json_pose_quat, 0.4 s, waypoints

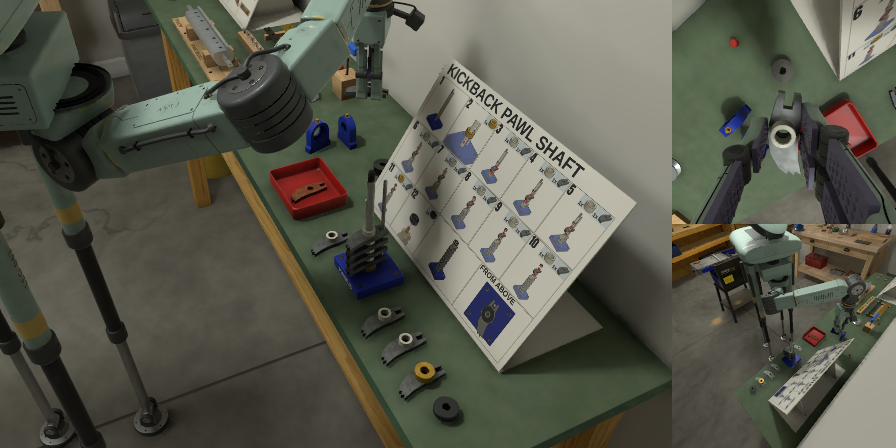R 696 152 194, 1 1 -100, -28 -96 -1, 27. Base. Camera 545 -843 761, 7 74 -67, 100 -9 0
{"arm": {"position": [0.696, 0.152, 0.194], "rotation": [0.004, -0.990, 0.142, -0.006], "gripper": 0.027}, "base": [0.000, 0.000, 0.000]}

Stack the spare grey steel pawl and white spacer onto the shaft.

{"arm": {"position": [0.672, 0.063, 0.229], "rotation": [0.003, -0.995, -0.099, 0.001], "gripper": 0.025}}
